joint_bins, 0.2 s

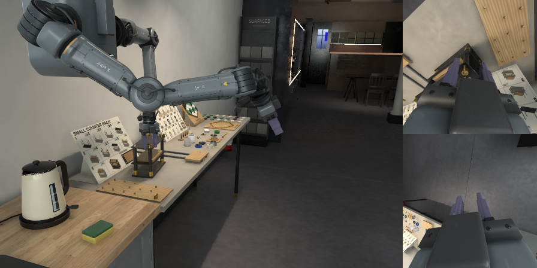R joints 51 -5 -23 54 -49 -57 70, 707 45 415, 45 37 -81, 18 -93 -33, 33. L joints -13 92 -65 120 -13 -27 48, 96 449 182, 0 0 -100, -75 -66 0, 48. Torso joints 784. Base. Camera 631 -1095 690, -16 95 -26, 98 17 2

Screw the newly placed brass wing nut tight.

128 128 128 128 128 128 128 90 126 132 125 123 135 137 125 130 128 128 128 128
